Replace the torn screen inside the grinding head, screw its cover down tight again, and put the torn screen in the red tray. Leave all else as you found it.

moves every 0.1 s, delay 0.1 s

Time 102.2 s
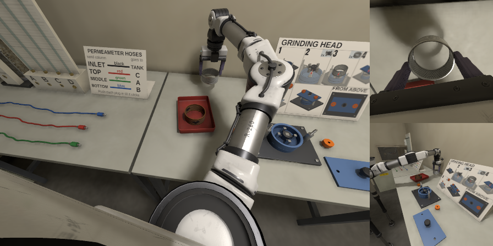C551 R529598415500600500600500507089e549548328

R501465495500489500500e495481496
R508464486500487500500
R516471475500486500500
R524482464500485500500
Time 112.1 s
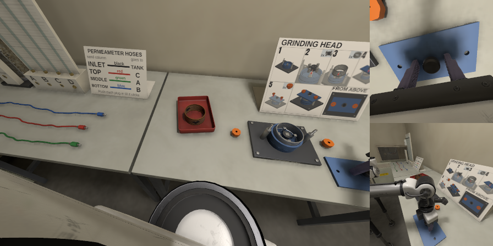C551 R648615297500600500599500487050e593560227

R500500500500500500465
hold
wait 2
R500495500
R500489500
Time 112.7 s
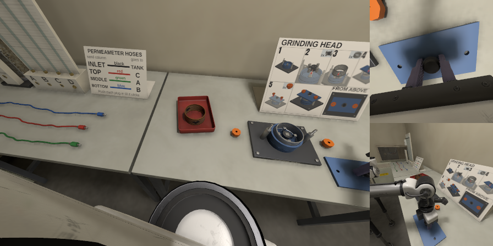C551 R648615297500600500599500487031e593560227

R501479500
R501473499
R500474499
R500482501
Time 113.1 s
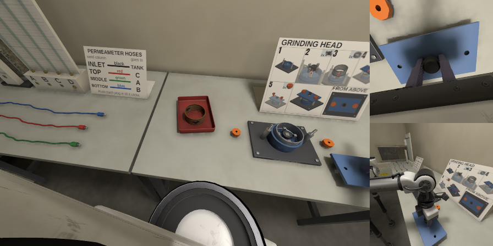C551 R648607297500600500599500487031e592557227

R500491501
hold
hold
R500492500
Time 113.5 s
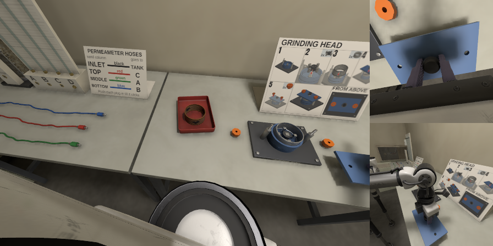C551 R648604297499600500599501487031e592555228

R499484500e498490501
R498470500e497483503
R496461501e496480504
R489458506e496479505
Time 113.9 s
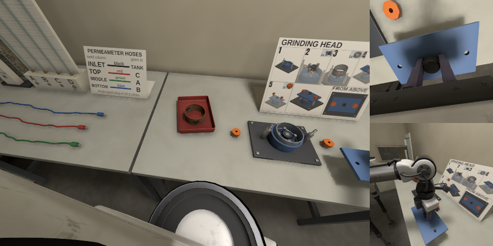C551 R648595297500600500599500487031e591551229

R480463511e495481503
R469476520e496486501
R461489526e497491500
R455496529e498494500
